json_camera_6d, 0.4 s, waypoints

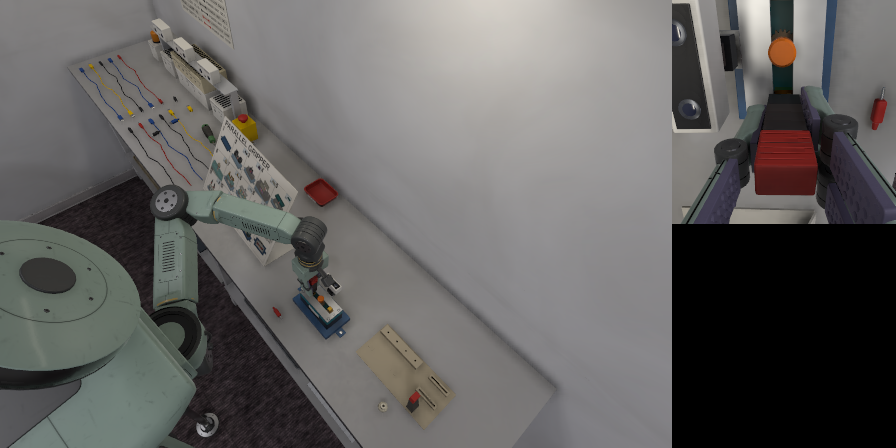R -70 172 1096, -3 59 81, -76 51 -40, 21. Base. Camera 1094, 3 -59 -81
{"arm": {"position": [-0.070, 0.172, 1.096], "rotation": [0.646, 0.628, -0.434, -0.762, 0.507, -0.402], "gripper": 0.021}, "base": [0.000, 0.000, 0.000]}

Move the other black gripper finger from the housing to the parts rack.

{"arm": {"position": [-0.064, 0.147, 1.053], "rotation": [0.650, 0.625, -0.433, -0.759, 0.510, -0.404], "gripper": 0.000}, "base": [0.000, 0.000, 0.000]}
